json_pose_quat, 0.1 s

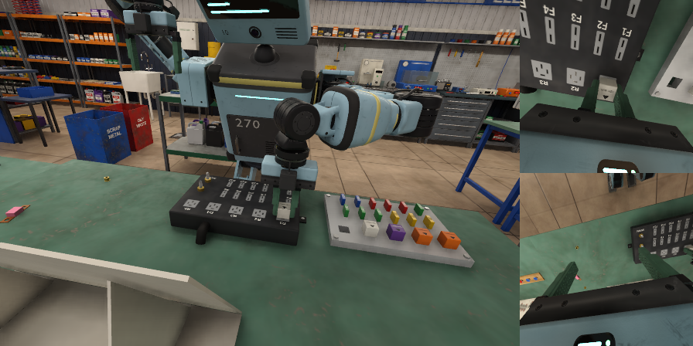R 349 -253 335, 0 0 -100, 0 100 0, 110. L 528 125 65, 0 0 -100, 0 100 0, 27. Base. Camera 969 126 371, -89 -12 -44, -17 98 6
{"right": {"position": [0.349, -0.253, 0.335], "rotation": [0.001, 0.000, 1.000, 0.000], "gripper": 0.110}, "left": {"position": [0.528, 0.125, 0.065], "rotation": [0.001, 0.000, 1.000, -0.002], "gripper": 0.027}, "base": [0.000, 0.000, 0.000]}

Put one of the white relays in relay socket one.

{"right": {"position": [0.350, -0.253, 0.335], "rotation": [0.000, 0.000, 1.000, 0.000]}, "left": {"position": [0.528, 0.126, 0.053], "rotation": [-0.001, -0.001, 1.000, 0.001], "gripper": 0.000}}
